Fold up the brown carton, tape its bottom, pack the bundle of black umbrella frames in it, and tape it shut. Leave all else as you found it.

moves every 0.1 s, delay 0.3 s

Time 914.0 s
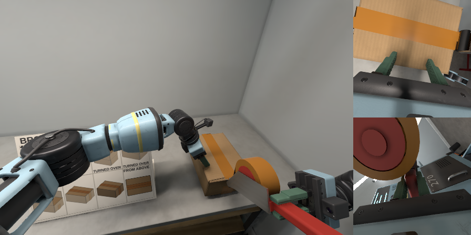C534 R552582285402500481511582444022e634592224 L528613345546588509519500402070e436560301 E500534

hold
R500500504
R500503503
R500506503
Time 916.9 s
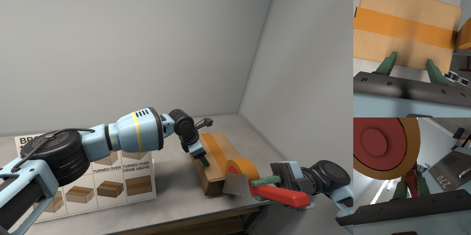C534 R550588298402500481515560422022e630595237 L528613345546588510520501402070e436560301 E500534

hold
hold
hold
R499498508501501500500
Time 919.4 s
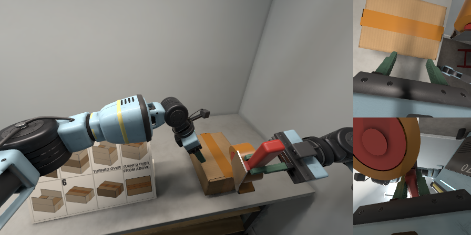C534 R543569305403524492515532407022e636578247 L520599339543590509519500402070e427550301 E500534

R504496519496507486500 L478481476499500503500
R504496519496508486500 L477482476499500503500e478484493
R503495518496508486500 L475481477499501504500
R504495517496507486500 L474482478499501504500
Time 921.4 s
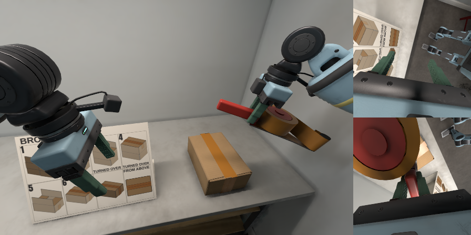C534 R558563342480598505474500403022e613542285 L460566295521598505520501402080e376530272 E500534

hold
R501499500
R501499500500500499500
hold
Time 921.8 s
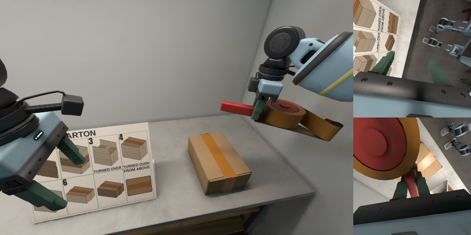C534 R564564348498600500465499406022e608535289 L448563288517598504520501402080e369530263 E500534

R499499499500500498500 B502500506
B505500515
B508500526
R500499501 B512499536
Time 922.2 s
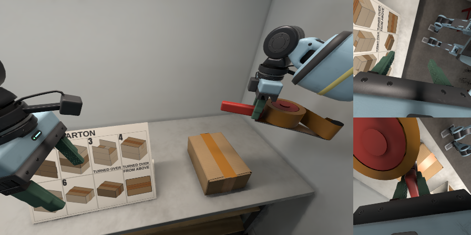C534 R565564348499600500465500406022e607535289 L448563288517599504520500402080e368530263 E500534

B515499546
B518500554
B520500561
B522500567
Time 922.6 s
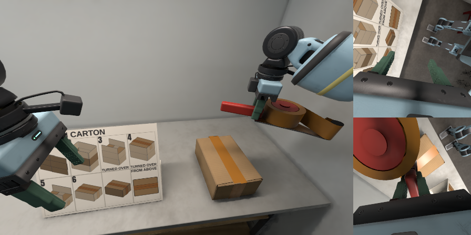C534 R565564348500600500465500406022e607535289 L448563288517599504520500402080e369530263 E500534

B524500572
B525500575
B526499577
B526500578
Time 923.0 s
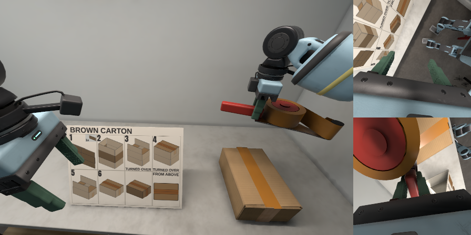C534 R564564348500600500465500406022e607535289 L448563288517599504520500402080e369530263 E500534

B525500577
B524500574
B523500569
L500500499 B521500564
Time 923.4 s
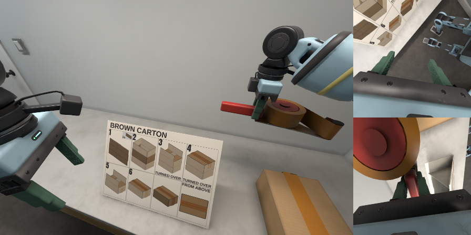C534 R565564348500600500465500406022e605535293 L448563288517599504520500402080e367530260 E500534

R500498500499500499500 B518500557
R500498499 B516500549
B513499540
B510499531
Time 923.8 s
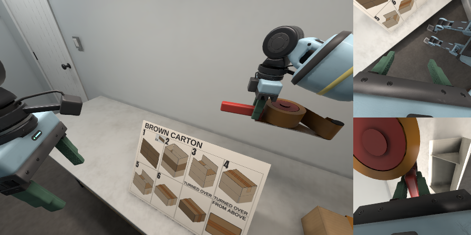C534 R565564348500600500465500406022e607535288 L448563288517598504520500402080e368530262 E500534

B507500521
B503500510
hold
R500498498501500499500
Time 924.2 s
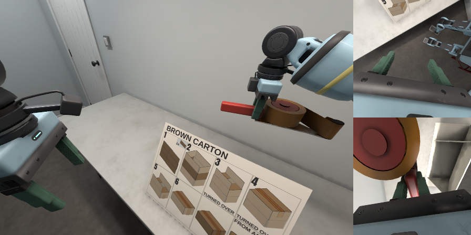C534 R565564347500600499466499406022e607535289 L448563288517598504520500402080e369530262 E500534

hold
hold
hold
R500499500
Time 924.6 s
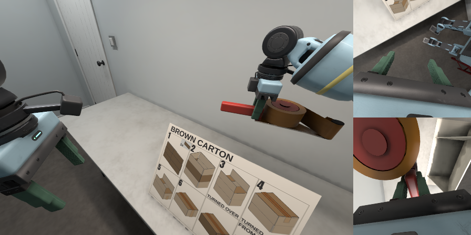C534 R564564348500600500466500406022e607535289 L448563288517599504520500402080e369530263 E500534

hold
hold
hold
R498516500500499499500e504502497
R496534499500498499500e507508496
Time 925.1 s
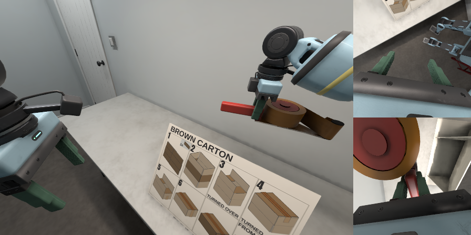C534 R565564348500600500466500406022e607535289 L448563288517599504520500402080e369530263 E500534

R496541499
R497538499500499499500
R498537500
R500535501e503514499
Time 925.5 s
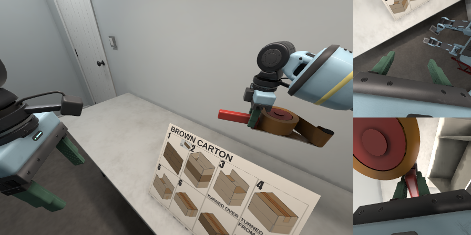C534 R563574347500600500467500405022e609537288 L448563289517599504520500402080e369531263 E500534

R500535500
R500535500
R500534500
R501534500
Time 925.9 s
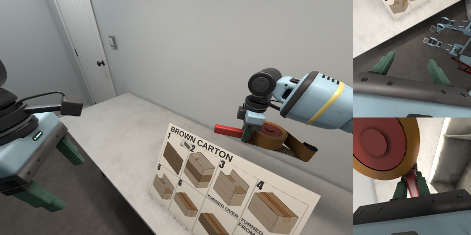C534 R563591348500600500468500405022e610545288 L448563288517599503520500402080e369530263 E500534

R501534500
R501535500
R500535500
R501534499
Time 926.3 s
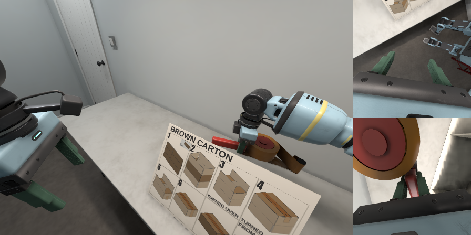C534 R563607348500600500468500405022e611552287 L448563288517599504520500402080e369530263 E500534

R501534499
R501533500
R501527501
R500519500
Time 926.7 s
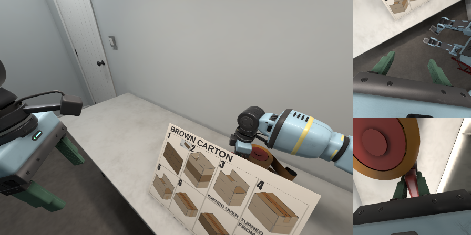C534 R563623348500600500468500405022e610560287 L448563288517599504520500402080e369530263 E500534

R499513500e497503501
R499510500
R499507500
R500506499
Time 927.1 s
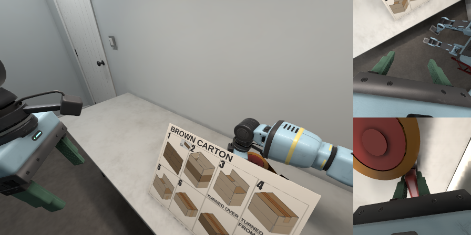C534 R563635348500600500468500405022e609566287 L448563288517599504520500402080e369530263 E500534

hold
hold
hold
hold
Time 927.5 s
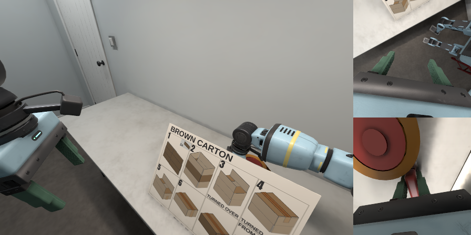C534 R563638348500600500468500405022e608567287 L448563288517599504520500402080e369530263 E500534

R500500500500500500538
hold
hold
hold
hold
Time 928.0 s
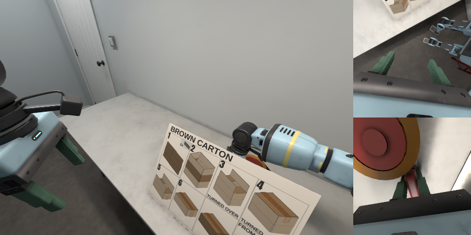C534 R563638348500600500468500405029e608568287 L448563288517599504520500402080e369530263 E500534

hold
R500492499
R500479499
R501470500
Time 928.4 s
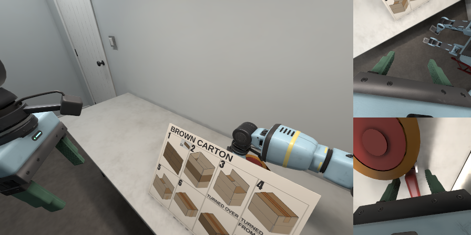C534 R563638348500600500468500405060e608568287 L448563288517599504520500402080e369530263 E500534

R501467501
R502468500500500500506e505483500
R505468498
R511466496500500500518
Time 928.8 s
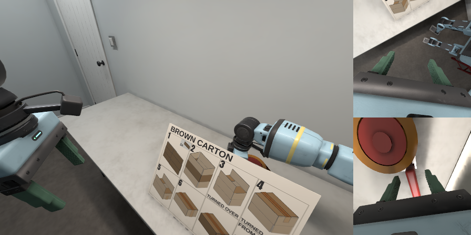C534 R563630348500600500468500405060e609564287 L448563288517599504520500402080e369530263 E500534

R516464495
R519463495499500500520
R520465494
R521467493500502499513
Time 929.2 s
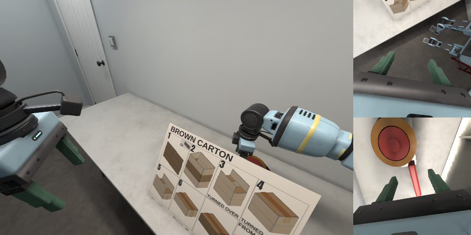C534 R566616347500600500468500405080e613558285 L448563288517599504520500402080e369530263 E500534

R523470491500503499500e514484488
R527473488499505499500
R531476486498508498500
R534479485498509497500
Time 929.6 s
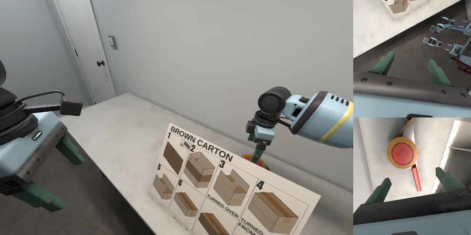C534 R574600344500600500467500406110e619551281 L448563288517599504520500402080e369530263 E500534

R535480484499510497500
R535481483499510497500
R536481482498510497500
R536481482498510498500
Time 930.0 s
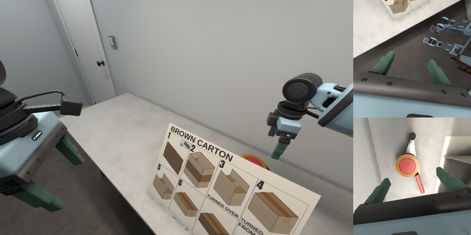C534 R588589338503600498457500410110e626546274 L448563288517599504520500402080e369530263 E500534

R535481483498510498500
R534482483498510497500e510492482
R534482483499510497500
R527486486499507498500
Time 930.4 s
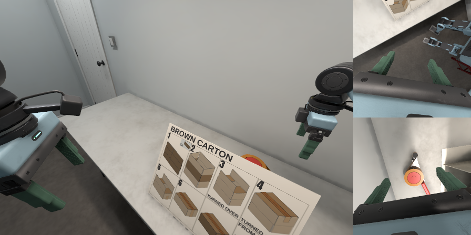C534 R604580331506600496443500418110e633544265 L448563288517598504520500402080e369530263 E500534

R513495493499503499500
R502498499500501499500
R499500501
hold
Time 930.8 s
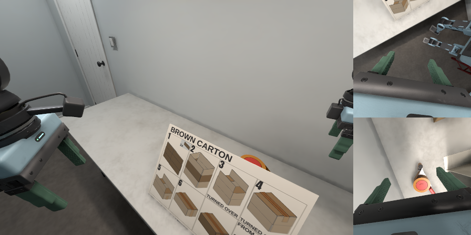C534 R618574324509599493433501426110e637542258 L448564289517599504520500402080e369531263 E500534

hold
hold
hold
R500500500
